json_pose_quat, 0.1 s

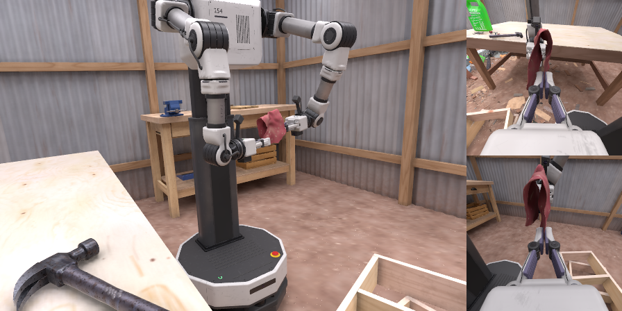R 377 -39 865, -22 98 0, 97 22 9, 2. L 343 44 893, 14 -98 -12, -99 -14 0, 2. Camera 1146 -615 1035, -84 49 -22, 51 86 -6
{"right": {"position": [0.377, -0.039, 0.865], "rotation": [0.532, -0.416, -0.572, -0.466], "gripper": 0.002}, "left": {"position": [0.343, 0.044, 0.893], "rotation": [0.434, 0.566, -0.491, 0.500], "gripper": 0.002}}

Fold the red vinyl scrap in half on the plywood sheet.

{"right": {"rotation": [0.532, -0.415, -0.571, -0.467], "gripper": 0.000}, "left": {"position": [0.343, 0.040, 0.891], "rotation": [0.449, 0.550, -0.486, 0.509], "gripper": 0.020}}
